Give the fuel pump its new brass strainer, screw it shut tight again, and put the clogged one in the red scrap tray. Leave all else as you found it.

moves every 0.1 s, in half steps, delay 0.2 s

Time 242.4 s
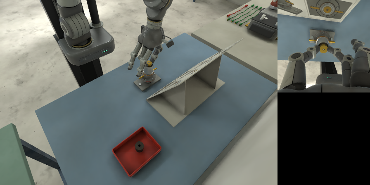C553 R512620387495600496426494433022t500476675i530594676m500521677r470594676e433509427

R500500500500506500500
R500500500500506500500
R500498500500506500500
R500498500500506500500
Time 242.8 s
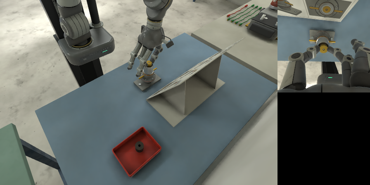C553 R512620387495600496425494435022t500476675i530594676m500521677r470594676e433509427

R500500500500508500500
R500500500500512500500
R500500500500514500500
R500500500500514500500
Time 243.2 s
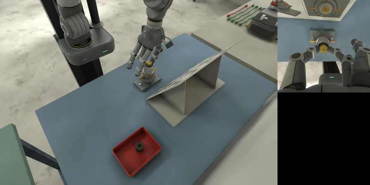C553 R512620387495600496422494437022t500476675i530594676m500521677r470594676e434509426

R500500500500512500500
R500500500500512500500
R500498500498514500500
R500498500498514500500
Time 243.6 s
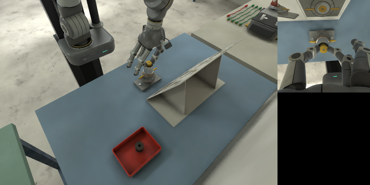C553 R512620387495600497417494445022t500476675i530594676m500521677r470594676e434509426

R500498500500510500500
hold
R500498500500506500500
R500500500500500500500
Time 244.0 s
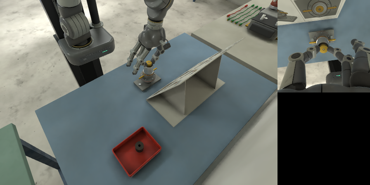C553 R512620387494600497413493452022t500476675i530594676m500521677r470594676e434509426

hold
hold
hold
hold
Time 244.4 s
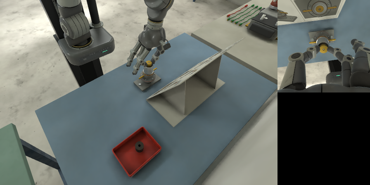C553 R512620387494600497413493451022t500476675i530594676m500521677r470594676e434509426

Rt500509497m500485494
Rt500501500m500499500
Rt500498500m500501500
Rt500497500m500502500
Rt500496500m500503500
Rt500492500i500509496m500508500r500509496
Rt500492500i500517491m500508500r500517491
Rt500495500i500517491m500506500r500520488
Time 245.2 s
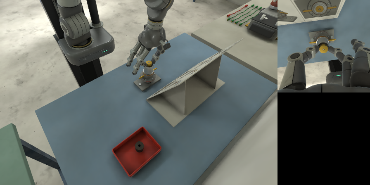C553 R512620387494600497413493452028t500473676i530594676m500524678r470594676e434509426

Ri500516490r500516490
Ri500515489r500515489
Ri500512491r500511492
Ri500508493
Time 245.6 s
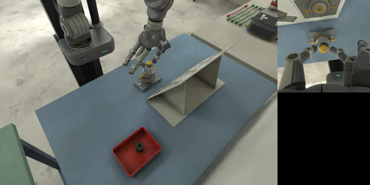C553 R512620387494600497413493452042t500466676i530612667m500531678r470613666e434509426

Rr500503497
Ri500502498
Ri500504496r500503497
R500496500t500491500m500509500
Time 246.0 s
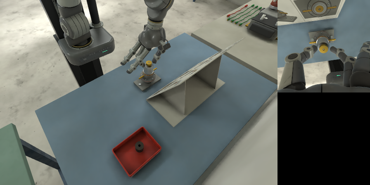C553 R512620387494600497413493452042t500466676i530622660m500531678r470623659e434509426

R498488500t500483500m500517500r500503497
R498480500t500475500m500524500r500504496
R500472500500500498500t500472500m500527500r500504496
R500466500502500498500t500472500m500528500r500503497
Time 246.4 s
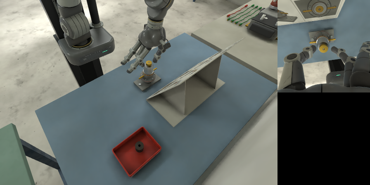C553 R512620387494600497413493452049t500463676i530622660m500535678r470622660e434509426

R500462500502500498500t500472500m500528500
R498458500t500469499m500528499
R496460500502500498500t500478499m500519499r500503497
R492460498t500486499
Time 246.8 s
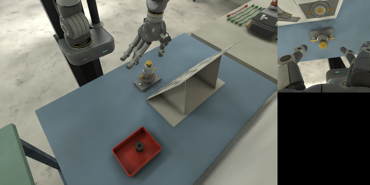C553 R512612387496600498412495452118t500430676i530622660m500571679r470620661e431508429

R490462496r500503497
R486462497502500498500t500498500r500503497
R482464499r500503497
R478466497r500506494
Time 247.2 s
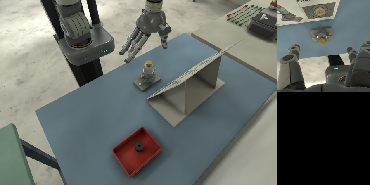C553 R510603386497600498412497452153t500408676i530622660m500590678r470619662e427508432

R478466497500500498500
R478466499502498498500
R474466499
R476468495502500500500
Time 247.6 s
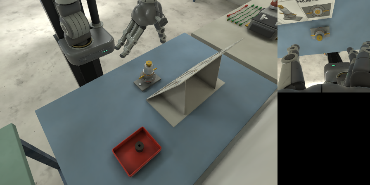C553 R506596386499600499412498452153t500407676i530622660m500590678r470618663e422507436

R478470495
R482476497
R488482500500500498500
R492490500
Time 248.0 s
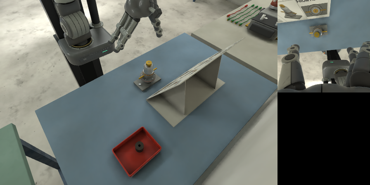C553 R500588385500600500413500451153t500407676i530622660m500590678r470619662e418506440

hold
hold
hold
hold
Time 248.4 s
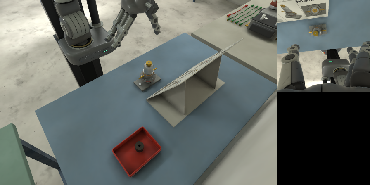C553 R498585385501600500413501451153t500407676i530622660m500590678r470619662e416506441

hold
hold
hold
hold
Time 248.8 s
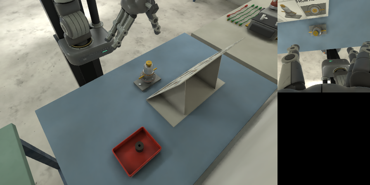C553 R498585385501600500413501451153t500407676i530622660m500590678r470619662e417506441

hold
hold
hold
hold
